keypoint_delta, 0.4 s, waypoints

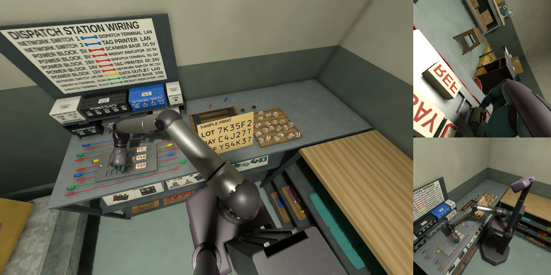R -463 730 290, -35 91 -21, 23 -13 -96, 12, tips 15 28 124, 15 65 125, 7 45 63, -10 42 56, -22 42 51. Base. Camera 772, 0 83 57, 100 0 0

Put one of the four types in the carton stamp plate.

R492501491522507512516514536t501515496i502484495m500499501r500499501l501500500 B500500500
